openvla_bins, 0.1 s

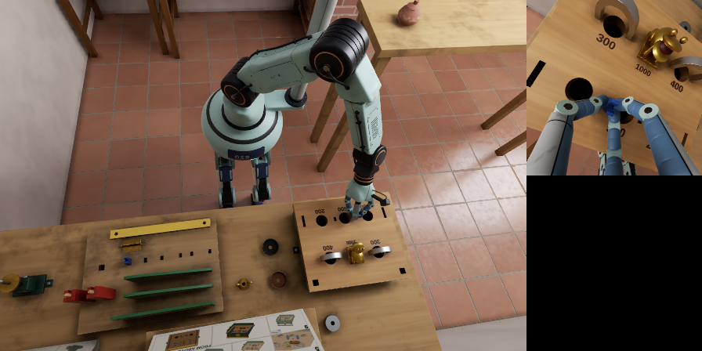R 321 138 1019, 1 82 57, -99 9 -11, 4, tips 0 -18 146, 6 3 145, -5 3 145. Base. Camera 1870, 7 -43 -90

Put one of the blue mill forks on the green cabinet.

128 128 128 128 128 128 6 128 128 128 128 128 128 128 128 128 128 128 128
